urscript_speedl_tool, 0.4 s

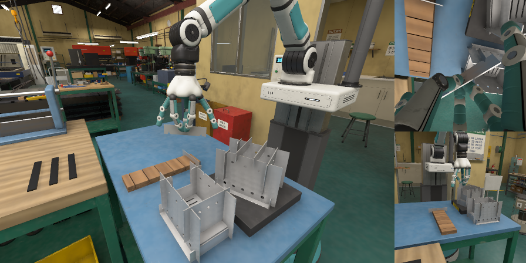R -37 197 523, -2 99 -10, -11 -10 -99, 0, tips 0 -6 146, 91 -30 145, 6 7 147, -6 7 147, -89 -29 145. Base. Camera 427, 0 38 93, 100 0 0

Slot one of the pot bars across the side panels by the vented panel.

speedl(in_tool([0.066, 0.184, 0.014, 0.01, 0.08, -0.70]), a=5)
rq_move(255)
set_thumb([0.000, 0.000, 0.000])
set_index([0.004, 0.000, -0.003])
set_middle([0.000, 0.000, 0.000])
set_ring([0.000, 0.000, 0.000])
set_little([0.000, 0.000, 0.000])
set_base([0.000, 0.000, 0.000])
